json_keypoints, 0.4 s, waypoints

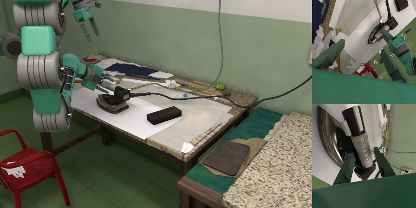R 410 -49 897, 77 -16 -62, 63 -1 78, 52. L 452 88 1116, 21 -26 -94, -86 -51 -6, 104. Camera -467 -1042 1449, 70 56 -44, 63 -78 0
{"right": {"points": [318.2, -30.3, 971.2, 387.8, -48.7, 868.7, 432.9, -49.5, 924.6]}, "left": {"points": [426.0, 119.1, 1228.9, 398.6, 56.7, 1112.3, 505.0, 120.1, 1119.4]}}

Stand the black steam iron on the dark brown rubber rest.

{"right": {"points": [298.9, -26.4, 988.5, 368.3, -44.8, 885.8, 413.5, -45.7, 941.7]}, "left": {"points": [425.8, 118.9, 1229.1, 398.5, 56.5, 1112.4, 504.8, 119.9, 1119.5]}}
